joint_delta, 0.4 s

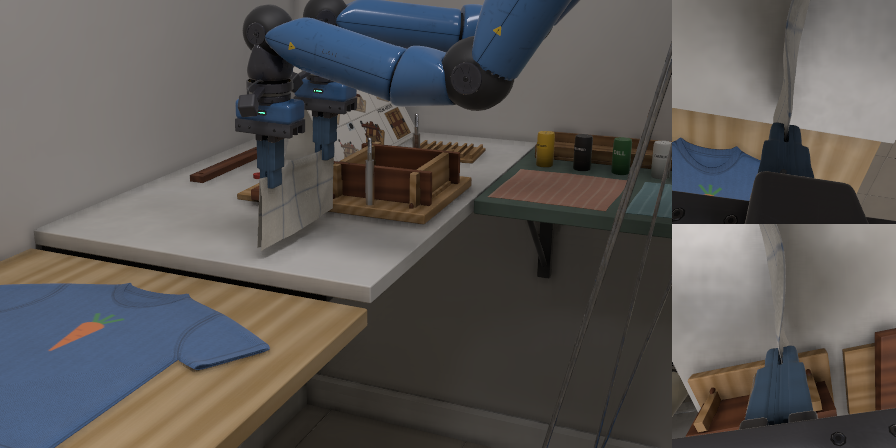R joints -28 35 62 -1 -96 118, 585 44 130, 3 0 -100, 100 0 3, 2. L joints 0 24 80 0 -103 -91, 588 219 127, 3 0 -100, -100 1 -3, 2. Torso joints 789. Base. Camera -119 1388 506, 43 -85 -32, -89 -45 -1

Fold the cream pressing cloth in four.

R464385619459562534498 L501377609500592504498 B500500500
